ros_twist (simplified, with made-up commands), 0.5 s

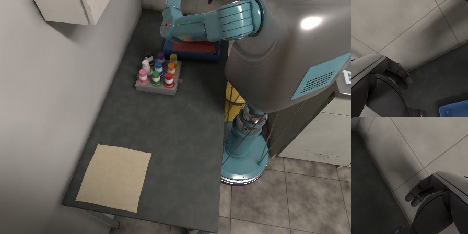R 590 -1 212, 0 -3 -100, 98 -20 0, 52, tips 15 14 124, 21 80 125, 4 80 125. L 628 186 212, 1 3 -100, -98 20 0, 52, tips 15 -14 124, 21 -80 125, 4 -80 125. Base. Camera -427 645 885, 49 -22 -84, -41 -91 0

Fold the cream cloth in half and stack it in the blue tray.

right_twist: {linear: {x: 0.000, y: 0.000, z: 0.000}, angular: {x: 0.00, y: 0.00, z: 0.00}}
right_gripper: {position: 0.052}
right_thumb: {thumb_x: 0.000, thumb_y: 0.000, thumb_z: 0.000}
right_index: {index_x: 0.000, index_y: 0.000, index_z: 0.000}
right_middle: {middle_x: 0.000, middle_y: 0.000, middle_z: 0.000}
left_twist: {linear: {x: 0.000, y: 0.000, z: 0.000}, angular: {x: 0.00, y: 0.00, z: 0.00}}
left_gripper: {position: 0.052}
left_thumb: {thumb_x: 0.000, thumb_y: 0.000, thumb_z: 0.000}
left_index: {index_x: 0.000, index_y: 0.000, index_z: 0.000}
left_middle: {middle_x: 0.000, middle_y: 0.000, middle_z: 0.000}
cmd_vel: {linear: {x: -0.027, y: 0.018}, angular: {z: 0.140}}
